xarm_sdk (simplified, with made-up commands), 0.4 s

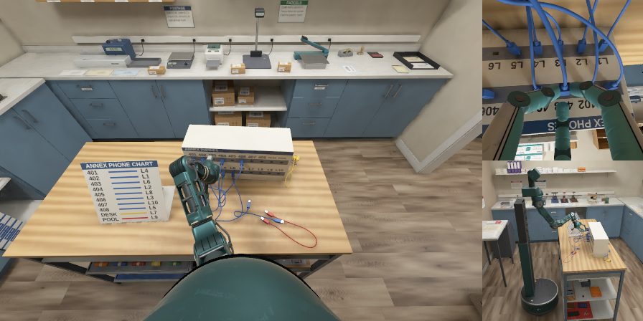R 618 133 177, 74 3 -67, 35 83 43, 17, tips 0 -12 153, 16 9 155, -17 10 153. Base. Head 0 50. Camera 107 0 833, 64 0 -77, 0 -100 0
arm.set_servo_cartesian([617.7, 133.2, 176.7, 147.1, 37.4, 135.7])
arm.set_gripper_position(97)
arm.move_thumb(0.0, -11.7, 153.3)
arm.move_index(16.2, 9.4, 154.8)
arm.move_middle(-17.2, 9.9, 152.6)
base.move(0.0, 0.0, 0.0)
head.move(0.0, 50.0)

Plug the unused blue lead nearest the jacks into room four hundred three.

arm.set_servo_cartesian([627.2, 133.6, 171.9, 148.3, 34.5, 134.4])
arm.set_gripper_position(11)
arm.move_thumb(0.0, -5.9, 150.6)
arm.move_index(6.4, 3.3, 150.2)
arm.move_middle(-17.2, 10.0, 152.6)
base.move(-0.1, 0.0, 0.0)
